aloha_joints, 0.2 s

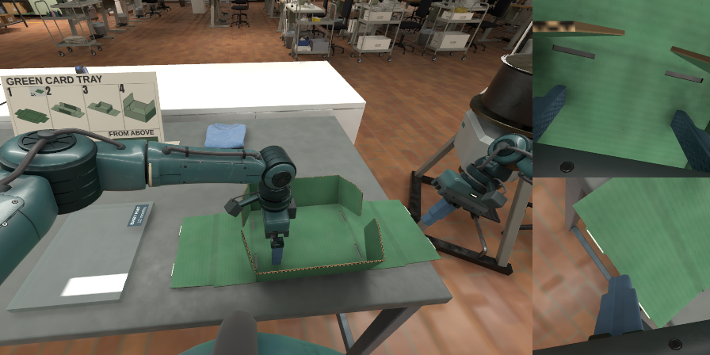R joints 53 72 -61 77 -74 82 -162, 439 -437 32, -1 42 -91, 32 86 39, 0. L joints 86 2 -105 80 89 -75 -12, 439 -56 15, 0 0 -100, 100 1 0, 110. Torso joints 372. Base. Head -6 41. Camera 112 -8 488, 75 -7 -66, -10 -100 0
[1.507, 0.039, -1.831, 1.389, 1.555, -1.302, -0.204, 1.00, 0.924, 1.261, -1.062, 1.348, -1.292, 1.423, -2.834, 0.00, 0.372, 0.000, 0.000, 0.000, -0.099, 0.721]

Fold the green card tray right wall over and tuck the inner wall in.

[1.499, 0.036, -1.838, 1.383, 1.549, -1.294, -0.204, 1.00, 0.919, 1.253, -1.057, 1.286, -1.257, 1.432, -2.761, 0.00, 0.372, 0.000, 0.000, 0.000, -0.100, 0.721]
